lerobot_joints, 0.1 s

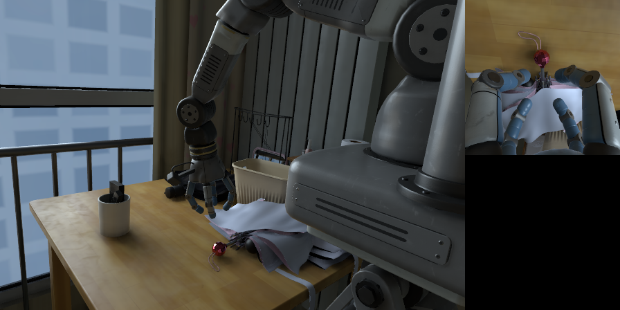R joints -13 65 88 -20 35 71, 416 43 130, -6 -22 -97, 75 -65 10, 43, tips 0 -28 123, 28 0 123, 0 29 123, -28 0 123. Torso joints 370. Camera -141 492 427, 73 -65 -23, -65 -76 7
{"j1.pos": -12.7, "j2.pos": 64.7, "j3.pos": 87.7, "j4.pos": -20.3, "j5.pos": 35.1, "j6.pos": 71.4, "grip.pos": 34, "thumb_x.pos": 0.0, "thumb_y.pos": -28.4, "thumb_z.pos": 122.8, "index_x.pos": 28.4, "index_y.pos": 0.0, "index_z.pos": 122.8, "middle_x.pos": 0.0, "middle_y.pos": 28.5, "middle_z.pos": 123.0, "ring_x.pos": -28.4, "ring_y.pos": 0.0, "ring_z.pos": 123.0, "t1.pos": 370.2}

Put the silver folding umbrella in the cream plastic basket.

{"j1.pos": -12.6, "j2.pos": 68.5, "j3.pos": 85.4, "j4.pos": -20.6, "j5.pos": 34.2, "j6.pos": 71.7, "grip.pos": 34, "thumb_x.pos": 0.0, "thumb_y.pos": -28.4, "thumb_z.pos": 122.7, "index_x.pos": 28.5, "index_y.pos": 0.0, "index_z.pos": 122.7, "middle_x.pos": 0.0, "middle_y.pos": 28.2, "middle_z.pos": 122.9, "ring_x.pos": -28.5, "ring_y.pos": 0.0, "ring_z.pos": 123.0, "t1.pos": 370.2}
